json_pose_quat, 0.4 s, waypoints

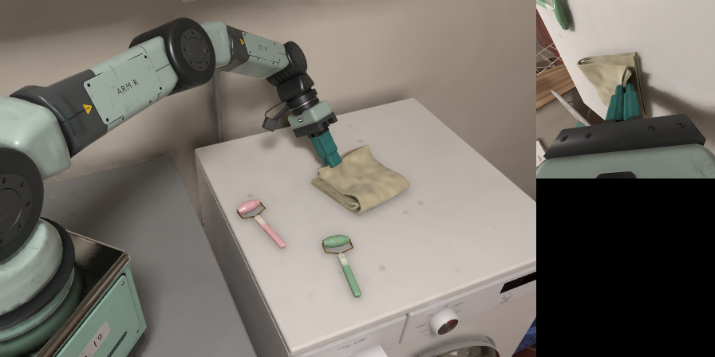R 606 -241 40, -22 -60 -77, 39 67 -63, 5. Camera -203 -438 701, 70 30 -66, 39 -92 0
{"arm": {"position": [0.606, -0.241, 0.040], "rotation": [0.038, -0.226, -0.914, 0.336], "gripper": 0.005}}

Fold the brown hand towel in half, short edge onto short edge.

{"arm": {"position": [0.601, -0.251, 0.053], "rotation": [0.056, -0.235, -0.922, 0.303]}}
